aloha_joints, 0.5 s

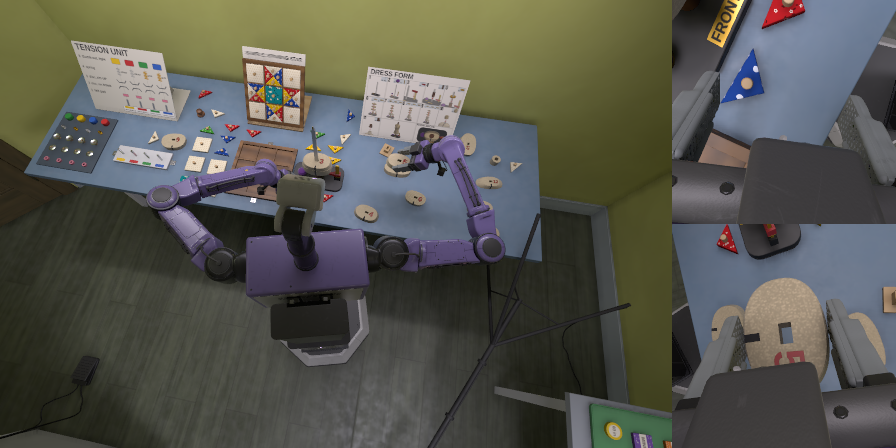R joints 112 99 78 113 -29 -85 -29, 444 -349 258, 29 64 -71, 91 -41 0, 63. L joints 95 47 72 118 -69 -57 -6, 427 43 105, 3 -47 -88, -100 -4 -1, 94. Torso joints 744. Base. Camera -198 -67 1331, 36 -2 -93, -8 -100 -1
[1.664, 0.821, 1.261, 2.065, -1.198, -0.999, -0.106, 1.00, 1.948, 1.724, 1.362, 1.973, -0.512, -1.487, -0.513, 0.67, 0.744, 0.000, 0.000, 0.000]

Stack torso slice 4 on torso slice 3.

[1.564, 0.375, 1.311, 1.734, -1.077, -1.099, -0.292, 1.00, 1.903, 1.724, 1.402, 1.975, -0.508, -1.480, -0.520, 0.57, 0.745, 0.000, 0.000, 0.000]
